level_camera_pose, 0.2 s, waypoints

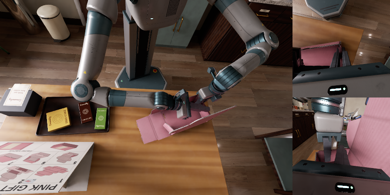R 372 595 239, 97 25 -3, -3 -1 -100, 0. L 366 647 293, 1 100 0, 94 -1 34, 9. Base. Camera 1482, 10 90 44, 99 -11 0
R593649310597525497497499400000 L591662323501600500594499534009 B500500500

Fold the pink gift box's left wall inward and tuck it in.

R593652310595530498498500400000 L591662323501600501594498533008
